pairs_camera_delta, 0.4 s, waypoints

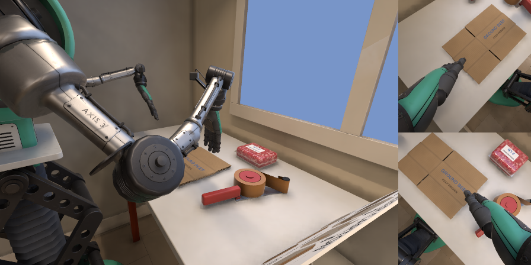R -27 32 639, -62 78 2, 46 34 82, 30, tips 57 104 74, 27 144 97, 5 153 102, -18 145 98, -40 122 86. L -314 -111 1034, -44 86 -25, -81 -50 -31, 29, tips 57 -103 74, 26 -140 101, 4 -154 102, -18 -145 97, -40 -123 85. Base. Camera 435, 1 -94 -34

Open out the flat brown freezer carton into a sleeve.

R: position x=-3 y=+75 z=+28 rotation rx=+0.1 ry=-0.3 rz=+0.6 grip=+1 thumb thumb_x=-2 thumb_y=+0 thumb_z=+1 index index_x=+0 index_y=+0 index_z=+0 middle middle_x=+0 middle_y=+0 middle_z=+0 ring ring_x=+0 ring_y=+0 ring_z=+0 little little_x=-1 little_y=+2 little_z=-2 | L: position x=+4 y=+81 z=+22 rotation rx=-0.1 ry=+0.0 rz=+0.1 grip=-1 thumb thumb_x=-2 thumb_y=-1 thumb_z=+0 index index_x=+0 index_y=-3 index_z=-4 middle middle_x=+0 middle_y=+0 middle_z=+0 ring ring_x=+0 ring_y=+0 ring_z=+0 little little_x=+0 little_y=+0 little_z=+0 | base forward=+0 left=+0 turn_left=+0.0
